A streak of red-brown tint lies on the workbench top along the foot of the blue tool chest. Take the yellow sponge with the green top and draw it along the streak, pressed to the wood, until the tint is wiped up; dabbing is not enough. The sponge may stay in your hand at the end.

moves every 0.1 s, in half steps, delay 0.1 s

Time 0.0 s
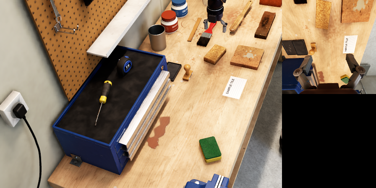C547 R540768583500600500590500457070e565720587

hold
R496500483500498500500
R492500455498492501500
R486500422498488501500
R482500397498484501500
R479500384496482501500
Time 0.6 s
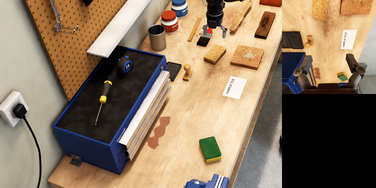C547 R538768570499600499593500464070e564720579

R480500380496480501500
R479500382496480501500
R479500382494480501500
R480500380494482501500
R479500382496482501500
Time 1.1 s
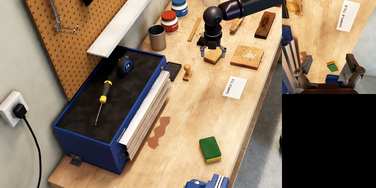C547 R532768537499600495598500482070e557720552

R479500382496480501500
R479498382494480501500
R479498382494482501500
R479498382494482501500
R479498382496480499500
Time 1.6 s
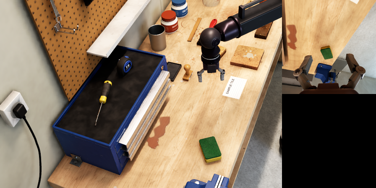C547 R527768504500600491600500500070e550720524

R479498382496480499500
R481500390494482501500
R483500407496486501500
R489498427496488499500
R490498446496492499500
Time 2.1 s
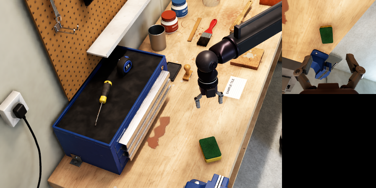C547 R522768474502599487599500516070e543720497

R495498468498496500500
R498500489
R500500500
hold
hold
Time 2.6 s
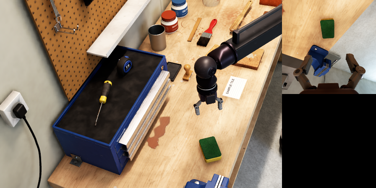C547 R521768468503599486598500519070e540720490

R500504500
R500514500e500514500
R500528500e500528500
R498540500e500538500
R498550500e500544498
